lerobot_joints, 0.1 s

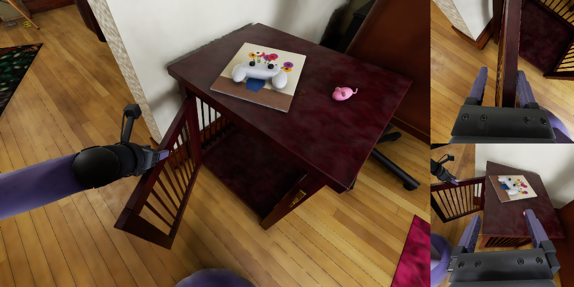R joints 31 60 72 127 -63 100 -23, 303 -282 845, 77 55 -33, 64 -65 40, 68. L joints 74 64 -77 123 28 -52 -122, 466 157 521, 65 -20 -74, -29 -96 0, 44. Torso joints 5. Camera 216 0 907, 58 0 -81, 0 -100 0
{"right_j1.pos": 31.3, "right_j2.pos": 59.7, "right_j3.pos": 72.4, "right_j4.pos": 126.5, "right_j5.pos": -62.9, "right_j6.pos": 100.1, "right_j7.pos": -22.6, "right_grip.pos": 100, "left_j1.pos": 73.5, "left_j2.pos": 63.8, "left_j3.pos": -77.3, "left_j4.pos": 122.8, "left_j5.pos": 27.6, "left_j6.pos": -51.8, "left_j7.pos": -121.9, "left_grip.pos": 64, "t1.pos": 5.1}

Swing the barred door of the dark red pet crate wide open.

{"right_j1.pos": 31.2, "right_j2.pos": 59.7, "right_j3.pos": 72.4, "right_j4.pos": 126.5, "right_j5.pos": -63.0, "right_j6.pos": 100.1, "right_j7.pos": -22.6, "right_grip.pos": 100, "left_j1.pos": 77.5, "left_j2.pos": 69.8, "left_j3.pos": -79.5, "left_j4.pos": 114.2, "left_j5.pos": 41.8, "left_j6.pos": -37.8, "left_j7.pos": -138.7, "left_grip.pos": 64, "t1.pos": 5.1}
